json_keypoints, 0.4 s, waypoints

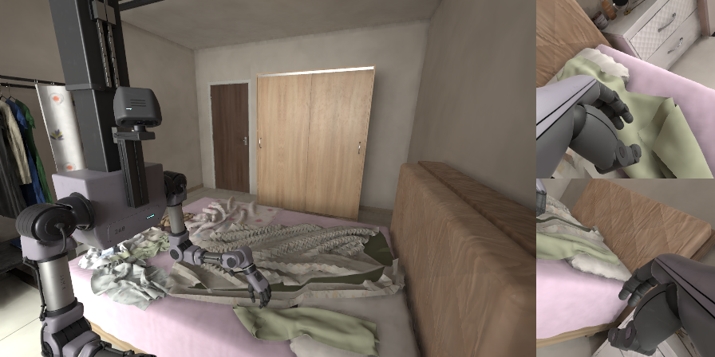R 525 -160 627, 34 34 -88, 62 62 48, 39, tips 15 20 124, 23 74 125, 5 74 125, -13 74 122, -34 75 109. L 453 248 575, 0 -1 -100, -96 27 0, 30, tips 15 -26 124, 23 -71 125, 5 -71 125, -13 -70 121, -33 -72 109. Base. Camera 817 -512 1380, -37 89 -25, 92 39 1
{"right": {"points": [485.1, -200.8, 732.3, 506.9, -178.7, 612.7, 543.9, -141.8, 641.0], "thumb": [14.7, 19.7, 124.2], "index": [22.9, 74.1, 125.2], "middle": [5.0, 74.1, 125.4], "ring": [-13.2, 74.5, 121.6], "little": [-33.9, 74.8, 109.2]}, "left": {"points": [453.0, 249.1, 695.0, 428.6, 254.8, 575.0, 477.0, 241.5, 575.1], "thumb": [15.1, -25.8, 123.7], "index": [22.6, -71.0, 124.8], "middle": [5.0, -71.1, 124.8], "ring": [-12.9, -70.4, 121.3], "little": [-33.2, -71.5, 109.4]}, "base": [0.0, 0.0, 0.000]}

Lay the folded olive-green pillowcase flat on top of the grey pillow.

{"right": {"points": [485.1, -200.2, 732.3, 506.9, -178.0, 612.6, 544.1, -141.0, 641.1], "thumb": [14.8, 19.7, 124.2], "index": [22.5, 74.2, 125.2], "ring": [-12.8, 74.6, 121.5], "little": [-33.9, 75.0, 109.2]}, "left": {"points": [450.5, 223.1, 648.0, 425.8, 226.5, 528.0, 475.4, 219.5, 528.0], "thumb": [14.9, -24.2, 124.3], "index": [22.7, -69.3, 124.8], "middle": [5.0, -68.8, 125.3], "ring": [-13.0, -70.3, 121.4], "little": [-33.3, -69.9, 109.4]}, "base": [0.2, 0.1, 0.000]}
